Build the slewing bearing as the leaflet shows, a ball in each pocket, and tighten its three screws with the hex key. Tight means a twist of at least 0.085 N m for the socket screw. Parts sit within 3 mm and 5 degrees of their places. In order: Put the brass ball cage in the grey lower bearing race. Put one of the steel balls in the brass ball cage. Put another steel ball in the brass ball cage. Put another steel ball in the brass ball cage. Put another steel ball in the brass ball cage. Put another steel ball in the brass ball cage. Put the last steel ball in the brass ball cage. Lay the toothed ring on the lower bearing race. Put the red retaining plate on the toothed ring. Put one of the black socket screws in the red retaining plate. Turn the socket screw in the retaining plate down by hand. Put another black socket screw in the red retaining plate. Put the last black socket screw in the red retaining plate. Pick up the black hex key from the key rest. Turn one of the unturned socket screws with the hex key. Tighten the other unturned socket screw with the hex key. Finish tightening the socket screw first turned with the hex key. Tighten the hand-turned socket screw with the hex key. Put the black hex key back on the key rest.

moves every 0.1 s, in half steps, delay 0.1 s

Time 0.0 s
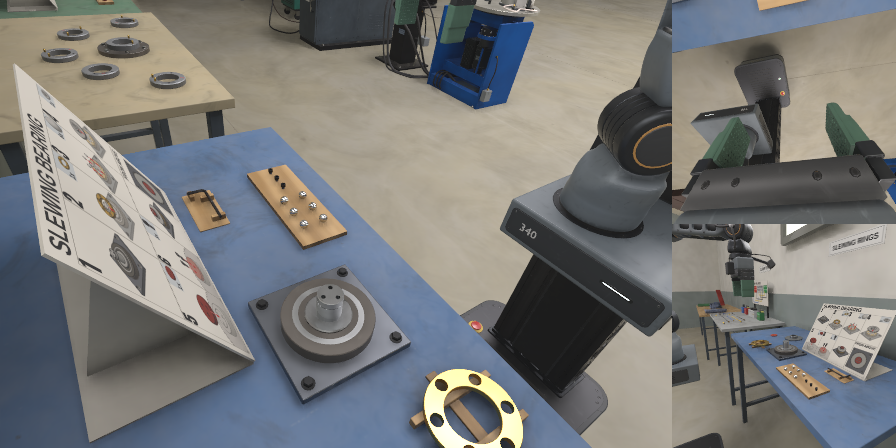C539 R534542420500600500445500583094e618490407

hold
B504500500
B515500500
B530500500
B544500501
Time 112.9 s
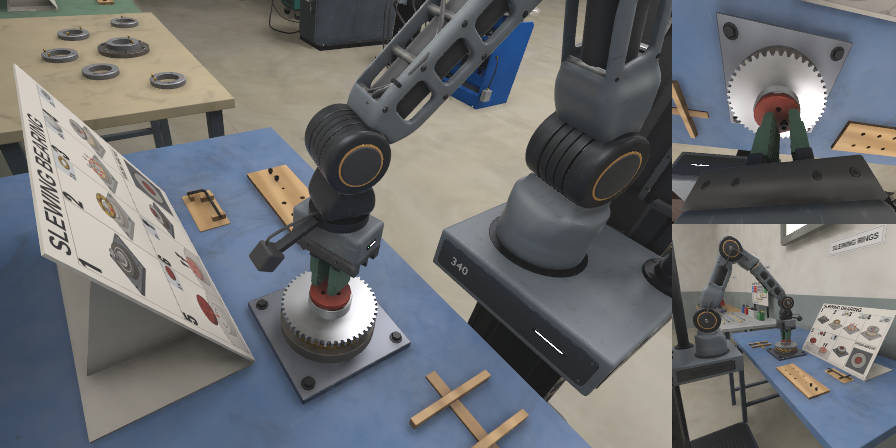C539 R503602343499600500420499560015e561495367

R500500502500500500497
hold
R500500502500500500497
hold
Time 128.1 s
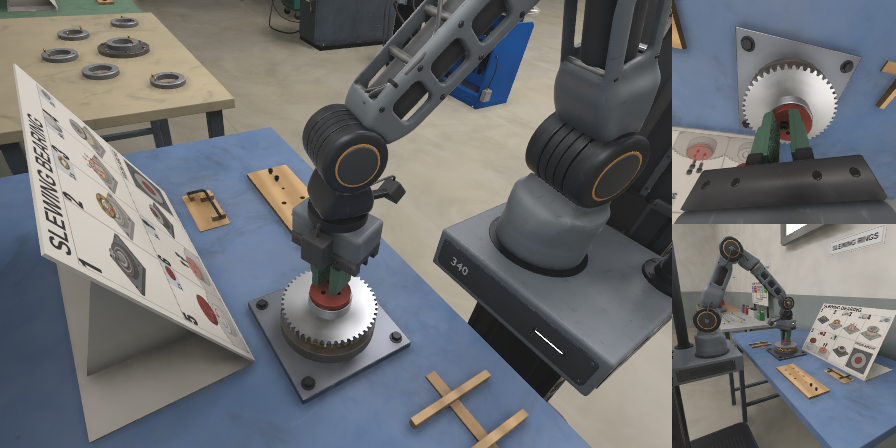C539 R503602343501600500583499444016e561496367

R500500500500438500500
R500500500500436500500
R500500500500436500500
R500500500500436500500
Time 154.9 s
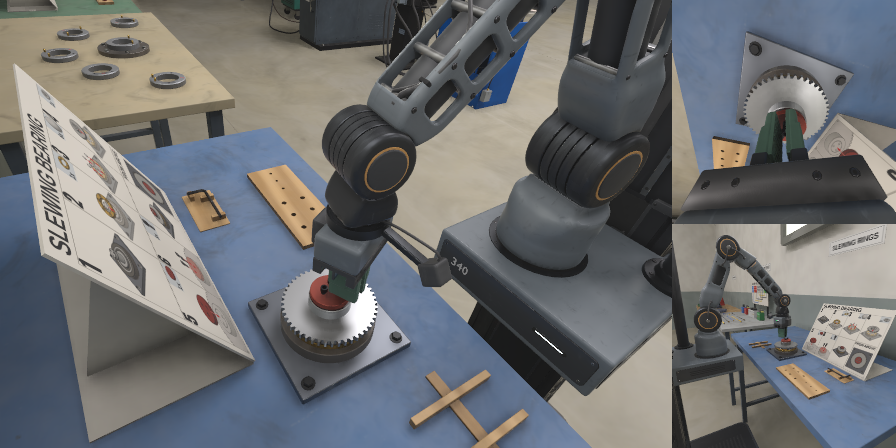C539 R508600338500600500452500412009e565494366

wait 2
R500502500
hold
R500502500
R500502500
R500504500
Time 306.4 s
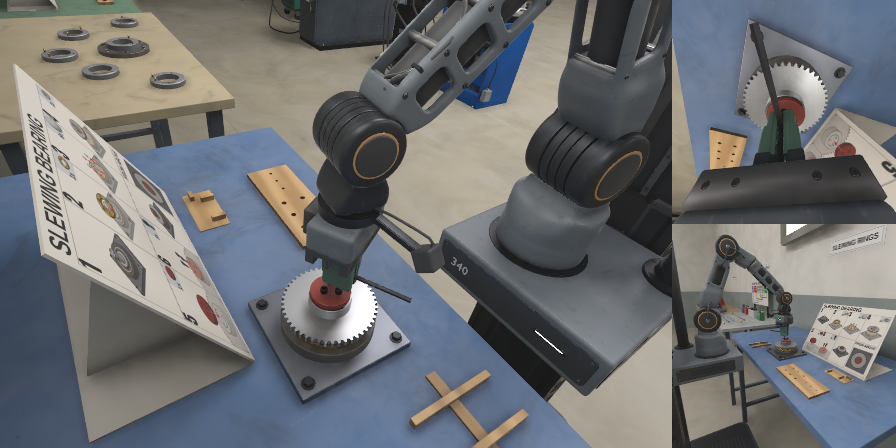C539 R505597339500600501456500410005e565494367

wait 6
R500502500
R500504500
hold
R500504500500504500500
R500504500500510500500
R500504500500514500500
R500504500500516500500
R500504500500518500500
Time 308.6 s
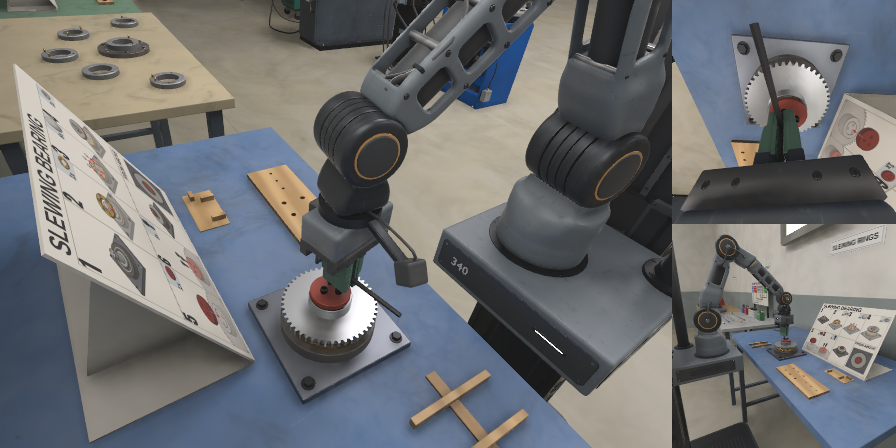C539 R505597339499600501430500428005e565494367

R500502500500518500500
R500504500500518500500
R500504500498516500500
R500504500498516500500
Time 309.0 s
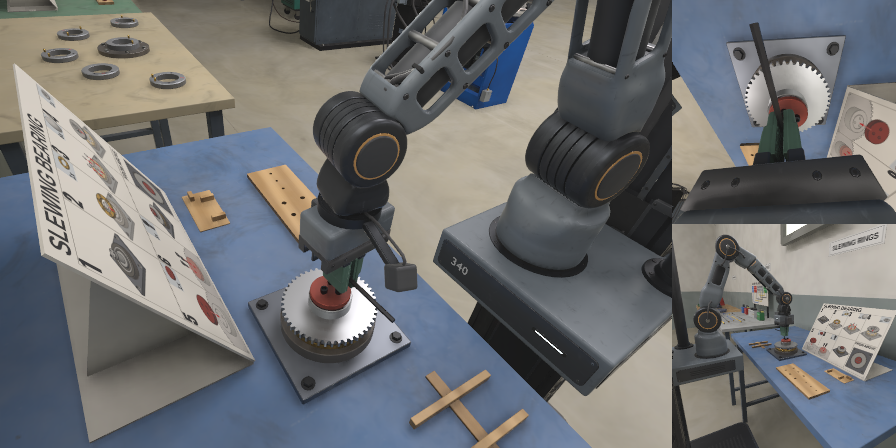C539 R505597339499600501422500437005e565494367

R500504500500518500500
R500502500500518500500
R500504500500516498500
R500504500500516500500
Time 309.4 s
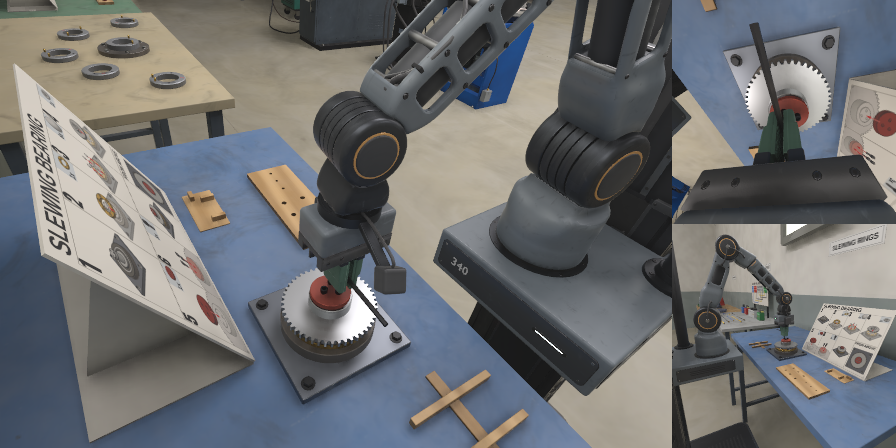C539 R505597339500600500415500447005e565494367

R500504500500518500500
R500502500500518500500
R500504500500516500500
R500504500500516500500
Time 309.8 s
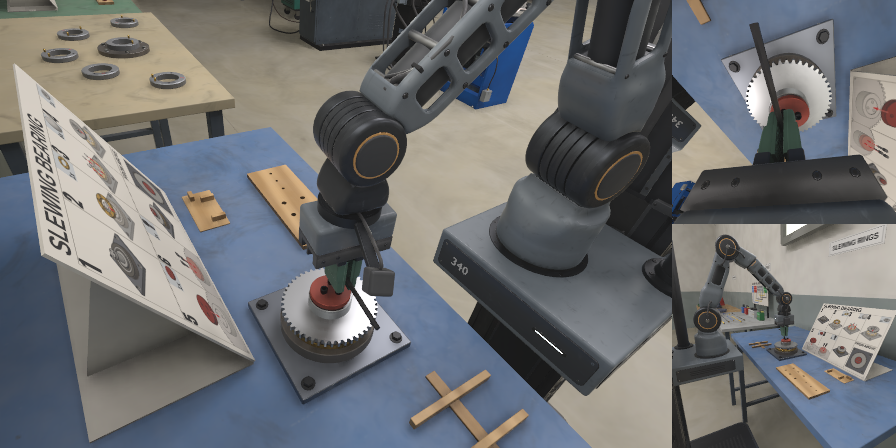C539 R505597339500600500409500458005e565494367

R500504500500518500500
R500502500500518498500
R500504500500516500500
R500504500500516500500
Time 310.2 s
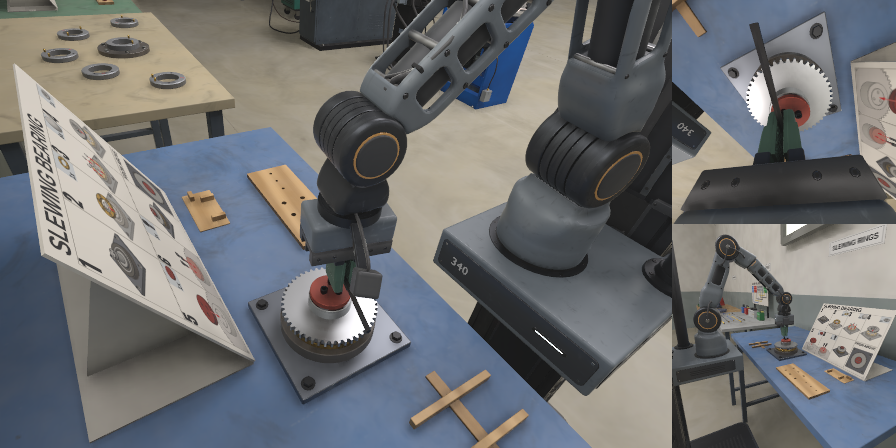C539 R505597339500600500405500469005e565494367

R500504500500518500500
R500502500500518500500
R500504500500516500500
R500504500500516500500
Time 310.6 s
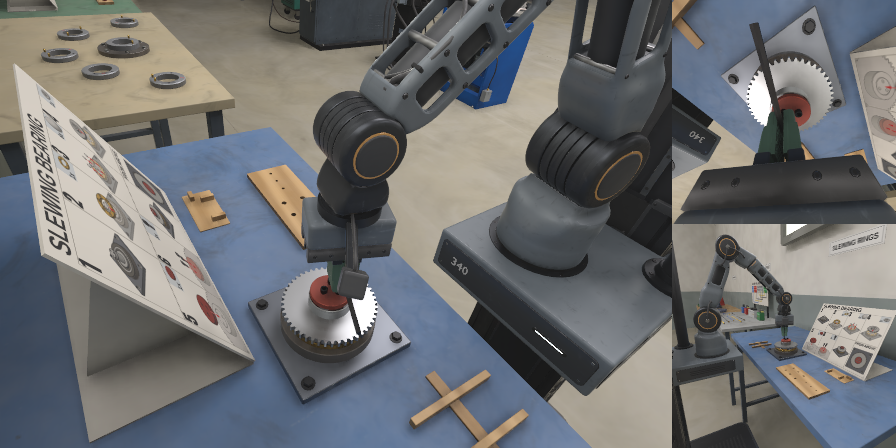C539 R505597339500600500402500481005e565494367

R500504500500518500500
R500502500500518500500
R500502500500516500500
R500504500500516500500
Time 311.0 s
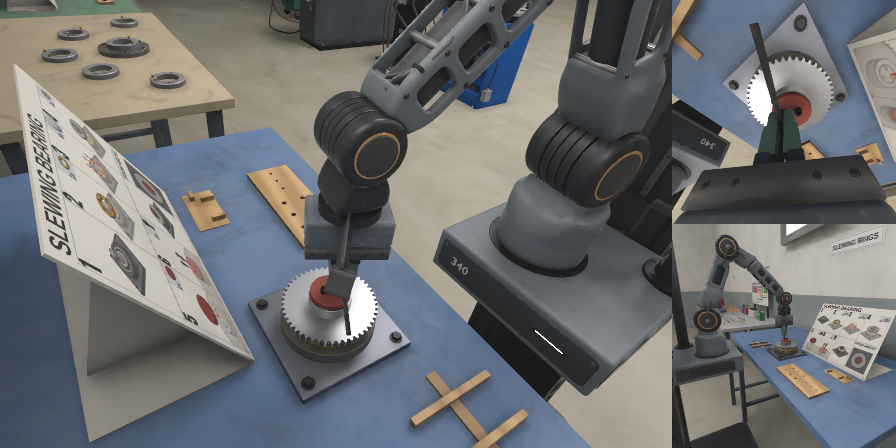C539 R505597339499600500400499493005e565494367

R500504500500518500500
R500504500500518500500
R498504500500516500500
R498502500498516500500
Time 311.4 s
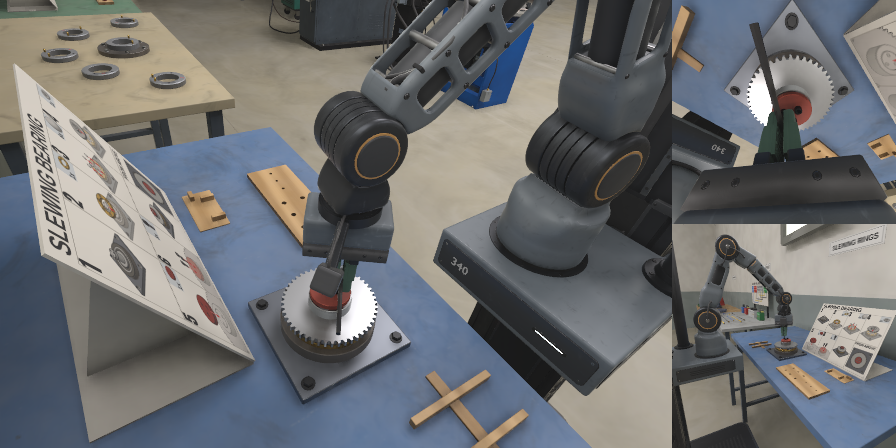C539 R505597339499600500400499505005e565494367

R498504500498518500500
R500504500500518500500
R500504500500516500500
R500502500500516500500
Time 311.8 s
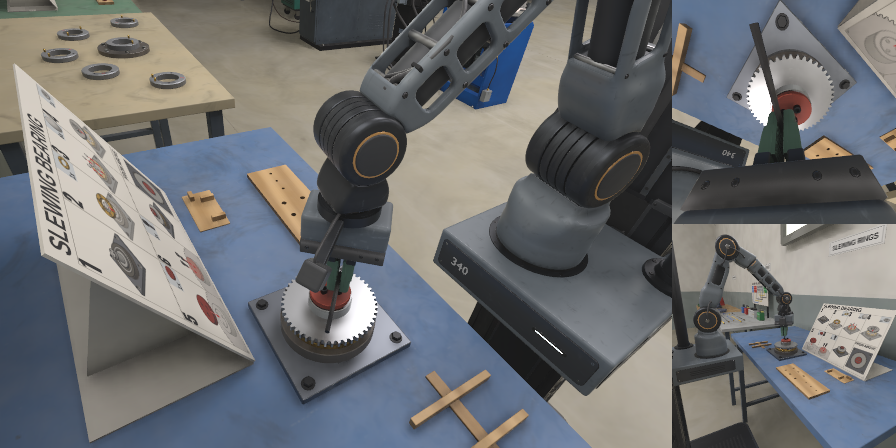C539 R505597339499600500402499518005e565494367

R500504500500516500500
R500504500500518500500
R500504500500518498500
R500502500500516498500
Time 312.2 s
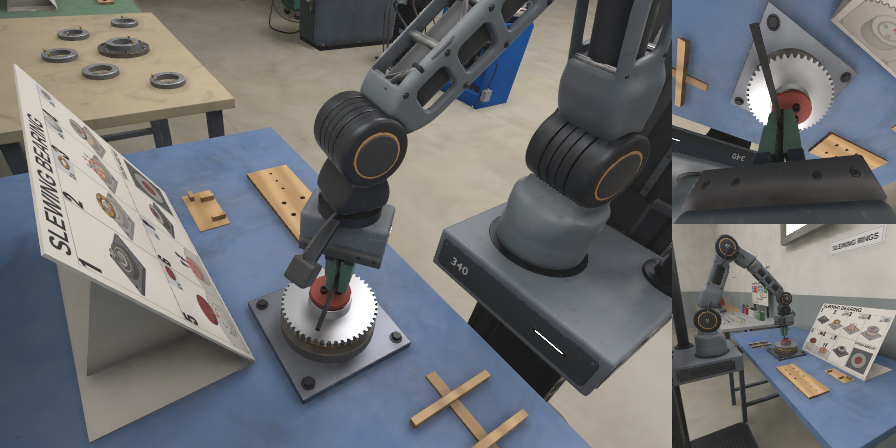C539 R505597339499600500404499529005e565494367

R500504500500516500500
R500504500500518500500
R500502500500518500500
R500504500500516500500
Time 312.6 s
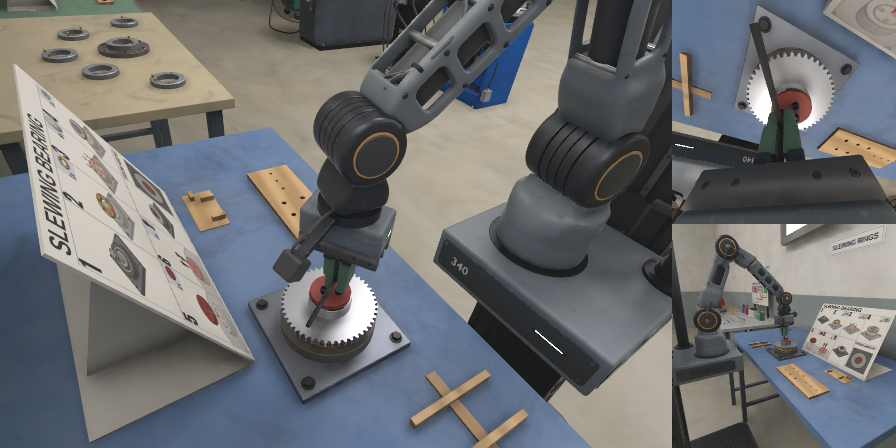C539 R505597340500600500409500541005e565494367

R500504498500516500500
R500504498500516500500
R500502500500516500500
R500504500500518500500
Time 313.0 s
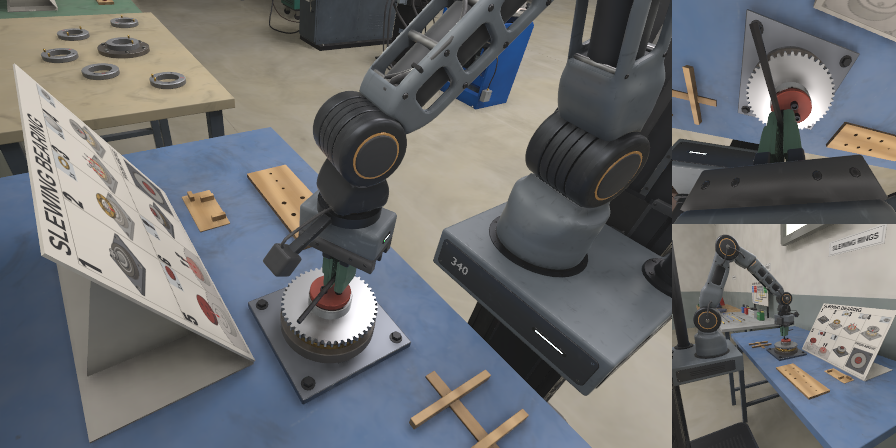C539 R505597339500600500414500551005e565494367

R500504500500518500500
R500502500500516500500
R500504500498516500500
R500504500498518500500
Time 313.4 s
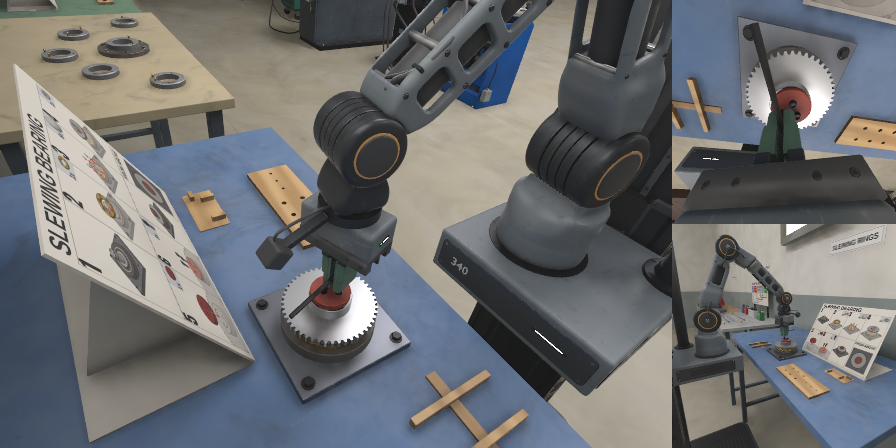C539 R505597339499600500421499561005e565494367

R500502500500518500500
R500504500500516500500
R500504500500516500500
R500502500500518500500
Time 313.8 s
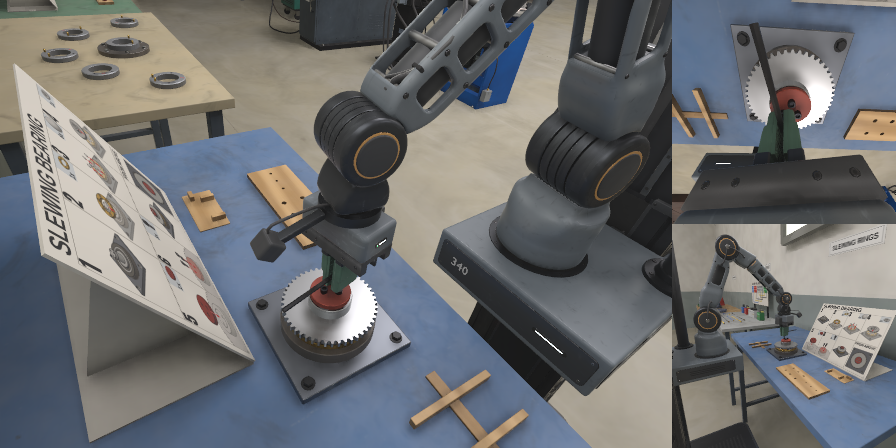C539 R505597339499600500429500571005e565494367

R500504500500518500500
R500504500500516500500
R500502500500516500500
R500504500500516498500
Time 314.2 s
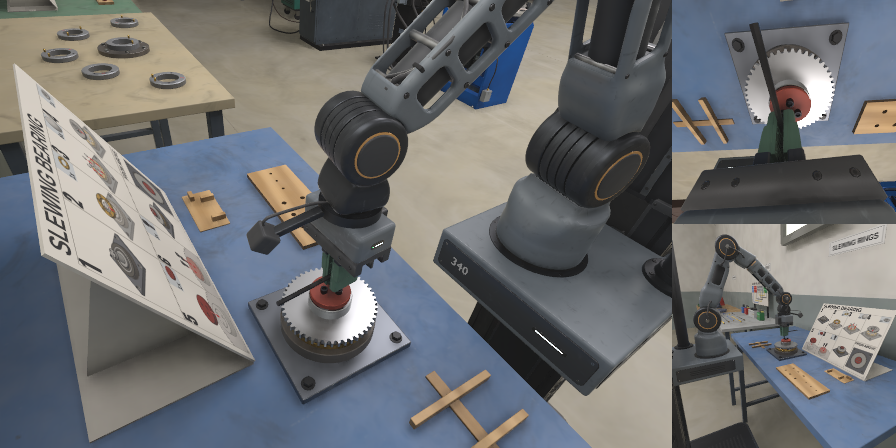C539 R505597340499600500438500579005e565494367

R500504500500518500500
R500502500500518500500
R500504500500516500500
R500504500500516500500
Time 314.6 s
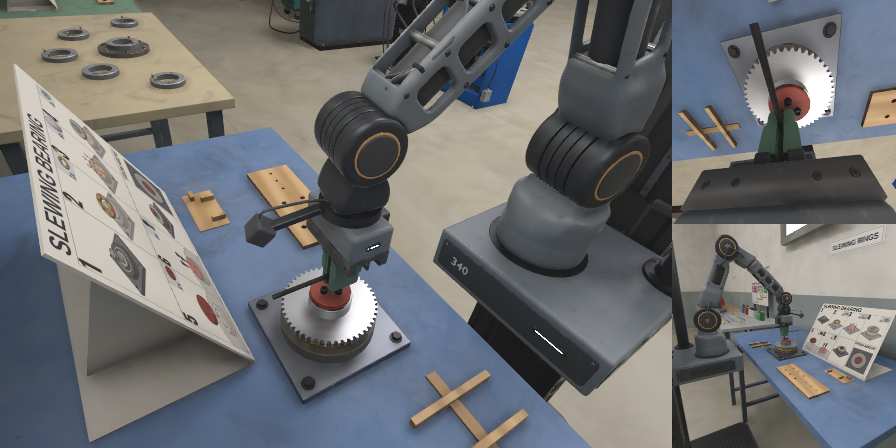C539 R505597340499600500449500586005e565494367

R500502500500516500500
R500504500500518500500
R500504500500518500500
R498502500500516500500
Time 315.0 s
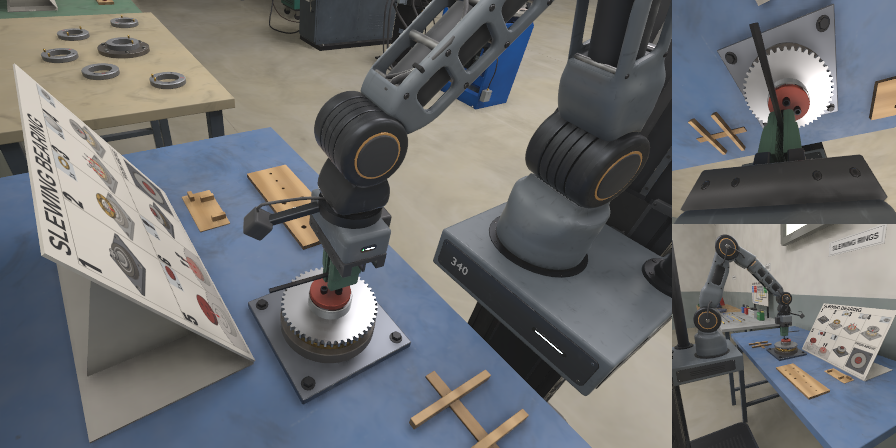C539 R505597340499600500459500591005e565494367

R498504500500516500500
R500504500500518500500
R500504500500518500500
R500502500500516500500
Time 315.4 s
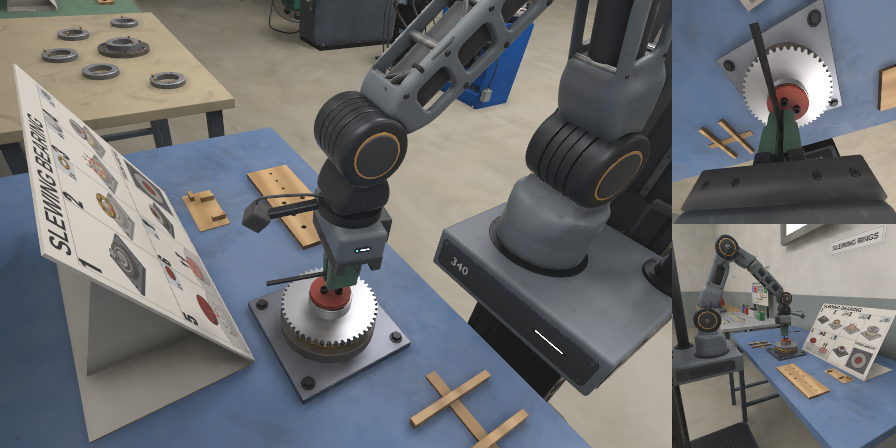C539 R505597340499600500471500596005e565494367

R500502498500516500500
R500504498500516500500
R500504500500516500500
R498502502500516500500
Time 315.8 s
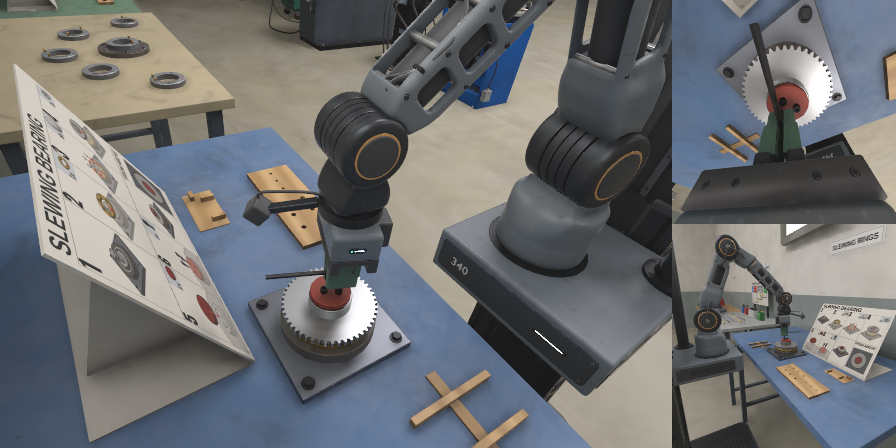C539 R505597339499600500483500598005e565494367

R498502502500518500500
R498502502500518500500
R500502500500516500500
R500500500500494500500
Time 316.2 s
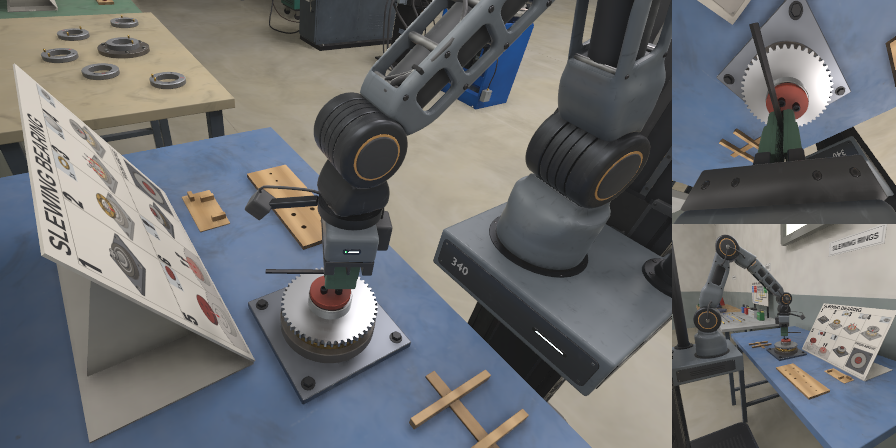C539 R505598339500600500495500600005e565494367

hold
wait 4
R500502500
R500504500
R500506500
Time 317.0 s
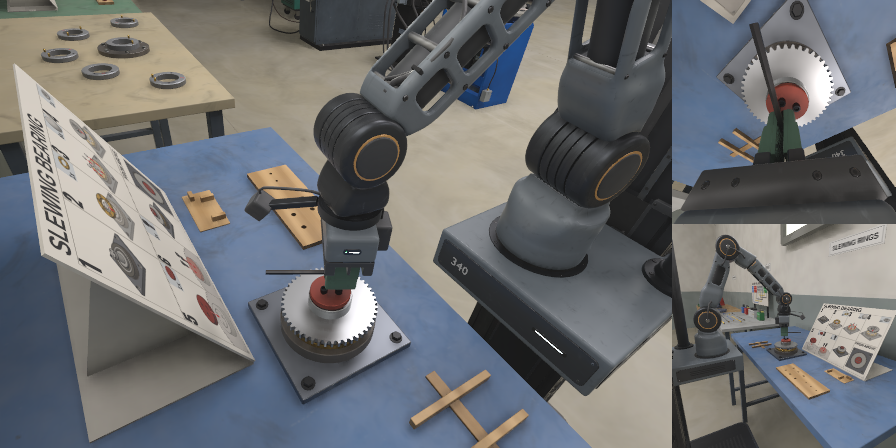C539 R505598339500600500492500600005e565494367

R500506500
hold
hold
hold
R500504500
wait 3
R500506500
hold
hold
R500508500
R500508500500508500500
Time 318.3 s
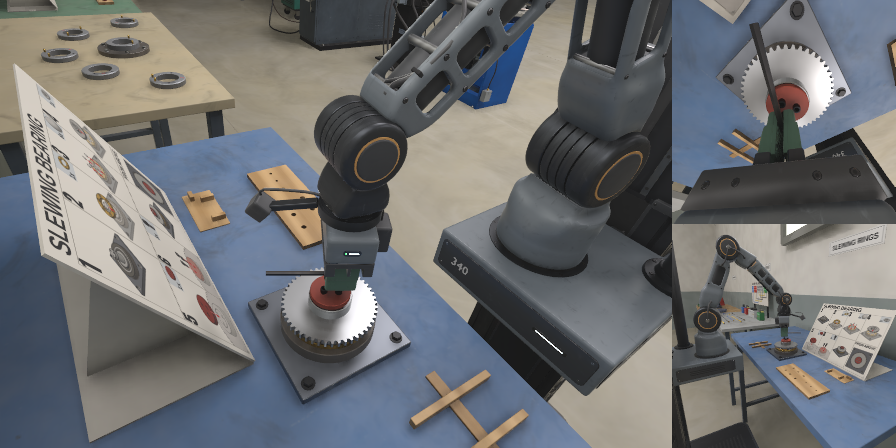C539 R505598339499600500492500600005e565494367

R500508500500522500500
R500508500500532500500
R500506500500536500500
R500506500500536500500
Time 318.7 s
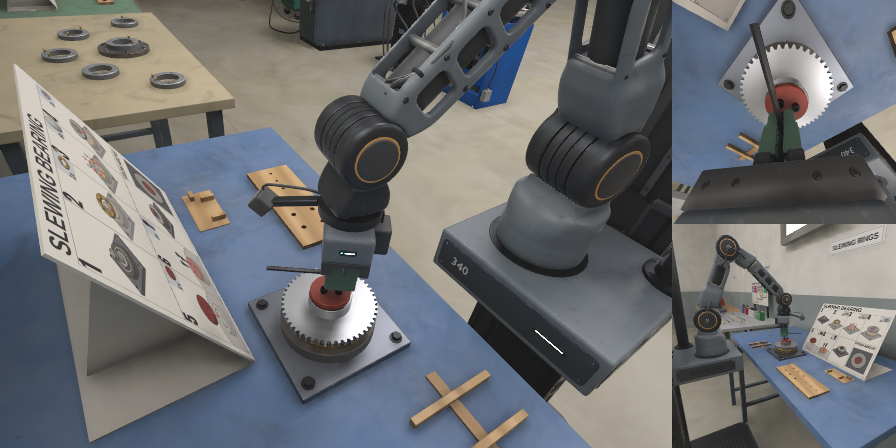C539 R505598339499600500505500600005e565494367

R500508500500538500500
R500508500500538500500
R500508500500536498500
R500508502500536498500
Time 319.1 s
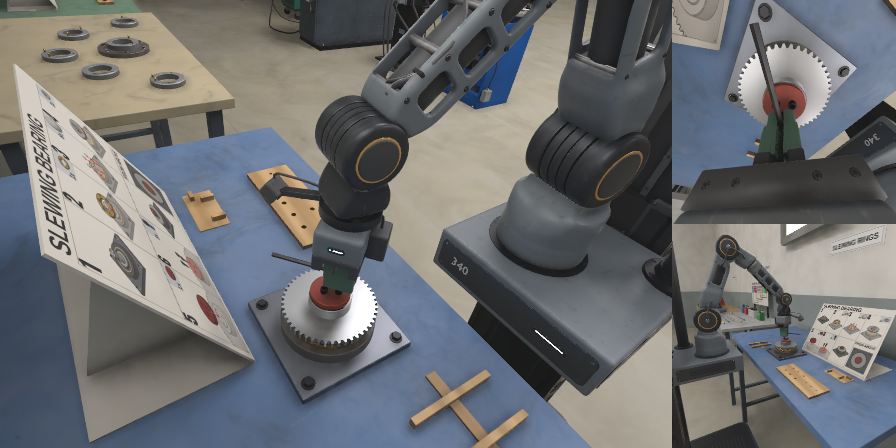C539 R505598339499600500532500595005e565494367

R500506502500538500500
R500508502500538500500
R502508500500538500500
R502508500500538500500
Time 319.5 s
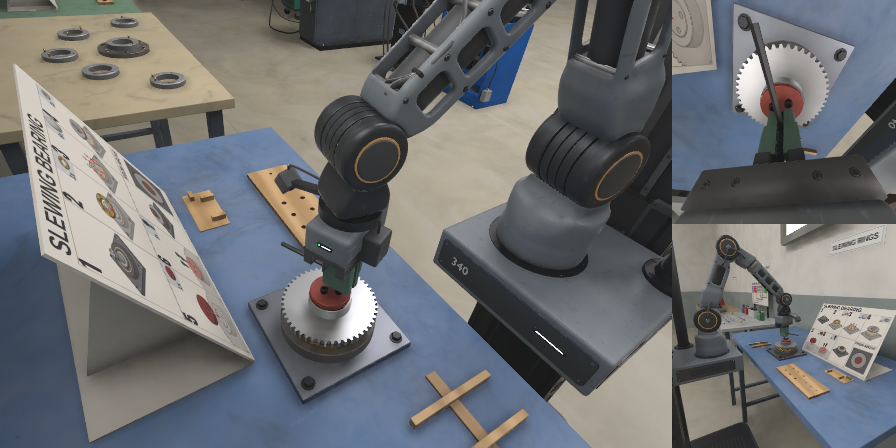C539 R505598339499600500555500583005e565494367

R502506500500536500500
R500508500500536498500
R500508500500538498500
R500508500500538500500
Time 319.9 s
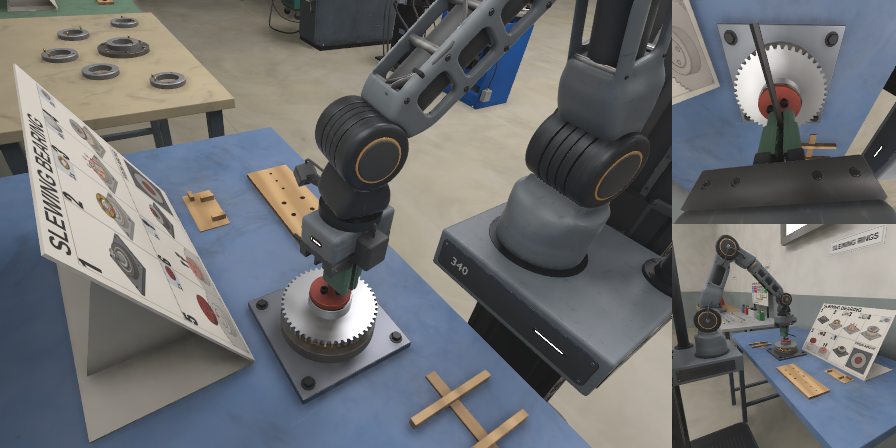C539 R505598339499600500575500566005e565494367

R500508500500538500500
R500506500500536500500
R500508500500536500500
R500508500500538500500
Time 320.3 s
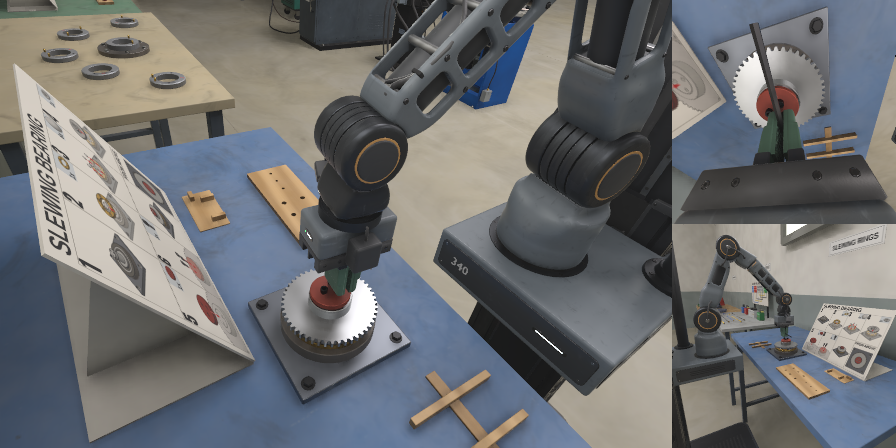C539 R505598339499600500590500544005e565494367

R500508500500538500500
R500506500500538500500
R500508500500536500500
R500508500500536500500
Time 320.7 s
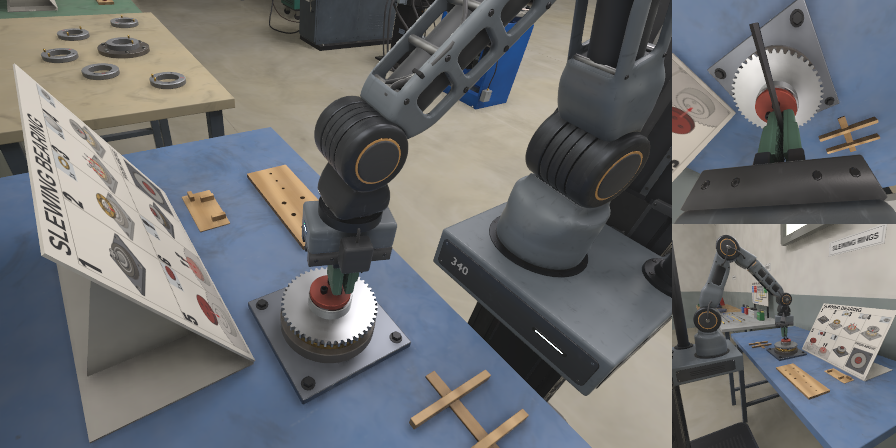C539 R506598339499600501598501518005e565494367

R500508500500538500500
R500506500500538500500
R500508500500538500500
R500508500500536500500
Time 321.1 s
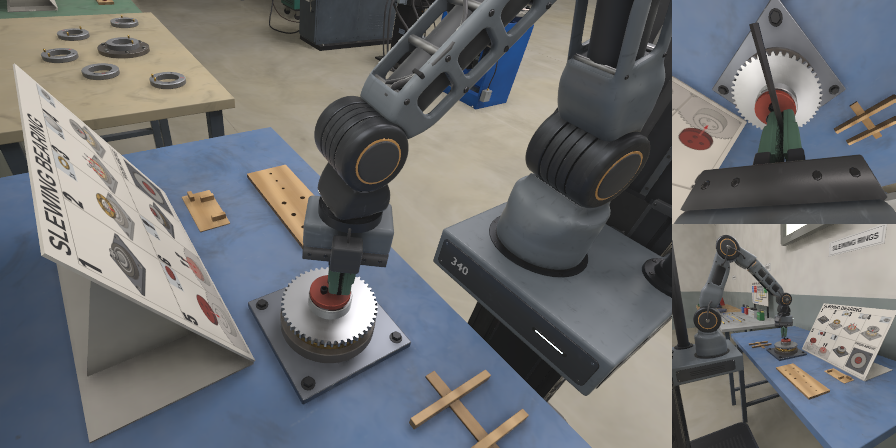C539 R506598339499600501600501492005e565494367

R500508500500536500500
R500506500500538500500
R500508500500538500500
R502502502500526500500
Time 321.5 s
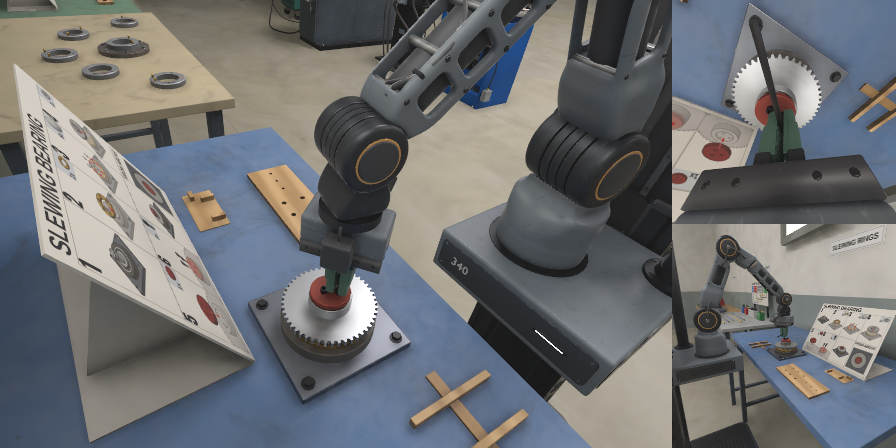C539 R506598339499600501594501466005e565494367

R502498502500508500500
R502498502500496500500
R500498502500492498500
R500496502500492498500
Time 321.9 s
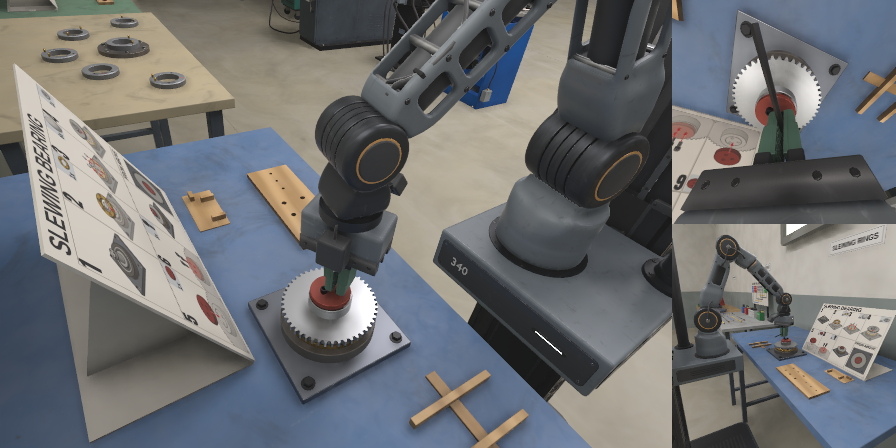C539 R506598339499600501590501457005e565494367

R500494502
R500492500
R500494500
R500496498
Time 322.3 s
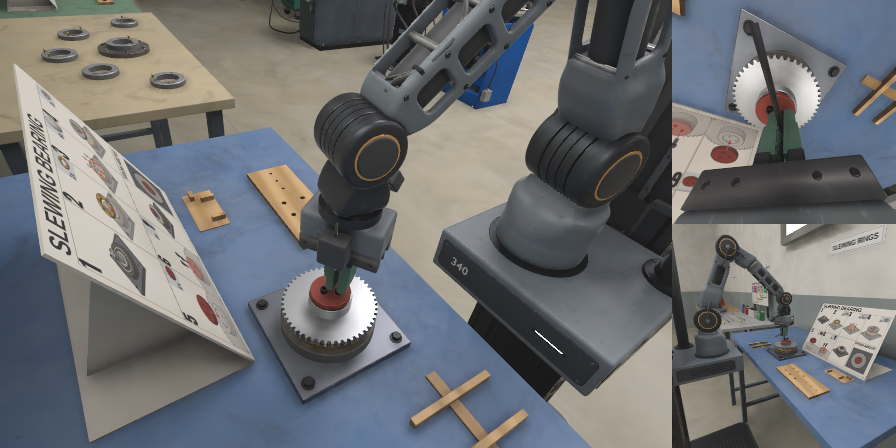C539 R506597339500600500592500460005e565494367

hold
R500498500
hold
hold
hold
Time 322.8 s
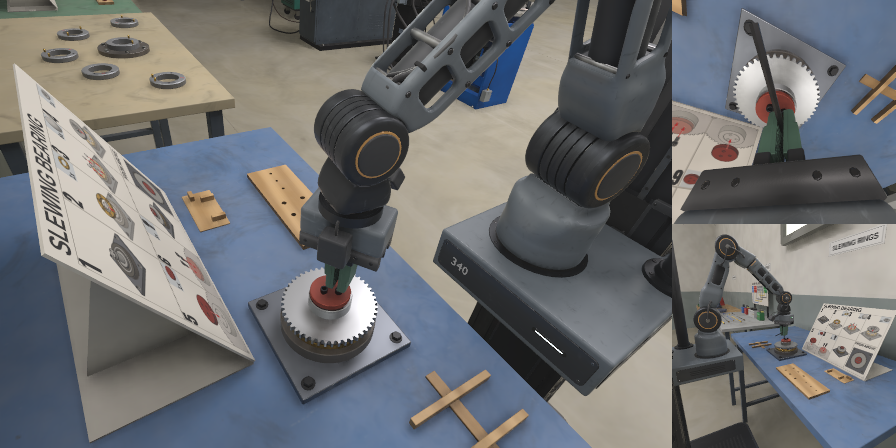C539 R506597339500600501592501460005e566494367

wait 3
R500500500500480500500
R500500500500444500500
R500500500500416500500
R500500500500406500500
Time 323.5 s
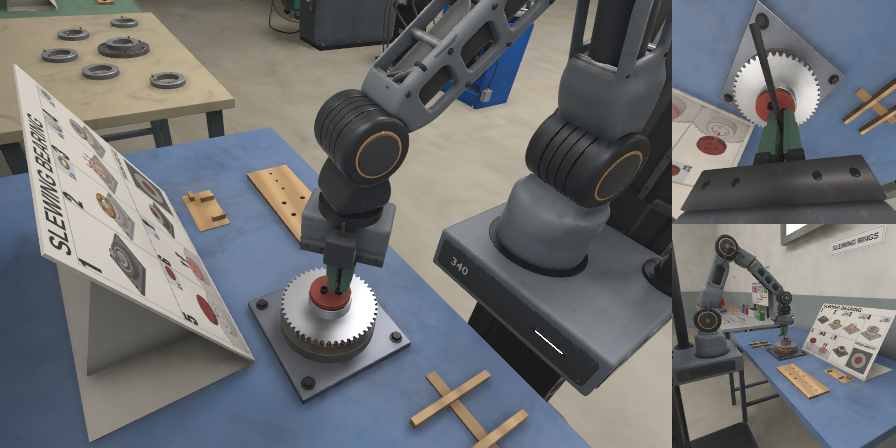C539 R506597339499600501599501485005e566494367

R500500500500406500500
R500500500500406500500
R500500500500406500500
R500500500500406500500
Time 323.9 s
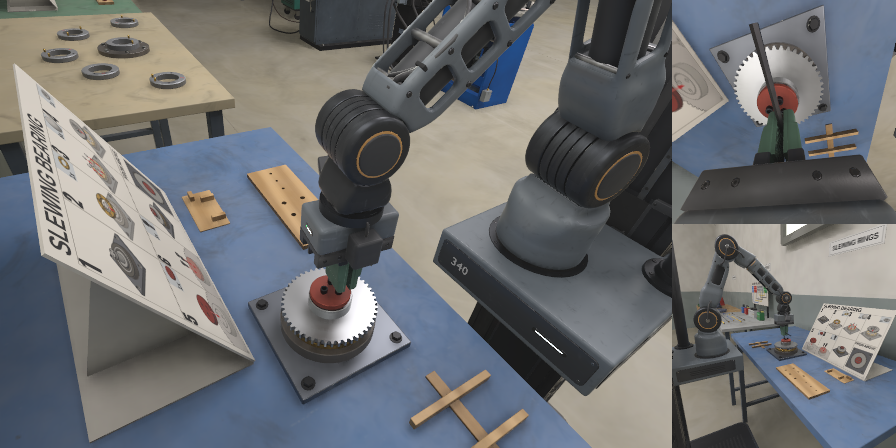C539 R506597339499600500586501551005e566494367

R500500500500406500500
R500500500500406500500
R500498500502406500500
R500498500502406500500
